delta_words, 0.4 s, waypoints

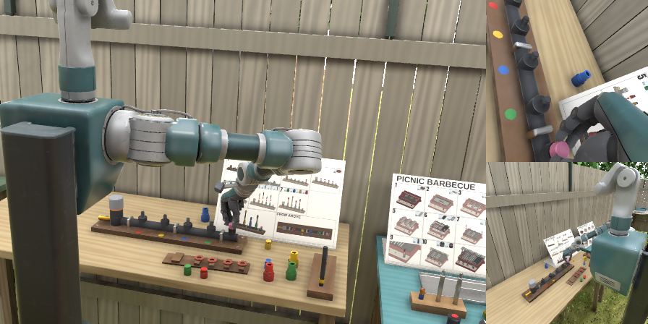R -2 660 1433, 8 100 2, -53 3 85, 16, tips 17 29 125, 24 60 126, 6 60 126, -10 41 60, -21 40 55. Base. Camera 745, 2 30 95, 100 -5 0

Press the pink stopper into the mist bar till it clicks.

R up 1 open 7t500497500i500503500m500504500r500500500l500500498
